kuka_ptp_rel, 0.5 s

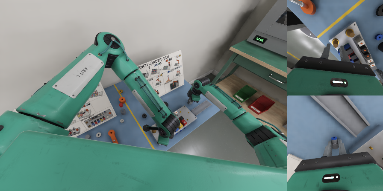R joints 42 37 -52 82 53 -88 124, 620 -289 21, -1 0 -100, -100 1 1, 21. L joints 92 -6 -125 117 74 -58 -150, 298 -70 90, 0 0 -100, 99 -12 0, 33. Torso joints 753. Base. Camera 128 8 715, 58 8 -81, 14 -99 0

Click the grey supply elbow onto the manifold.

R: PTP_REL {A1 0.60, A2 0.81, A3 0.55, A4 1.99, A5 0.72, A6 -1.79, A7 0.22}
R: GRIP(10.5)
L: PTP_REL {A1 0.18, A2 0.03, A3 0.20, A4 0.22, A5 0.14, A6 -0.13, A7 0.08}
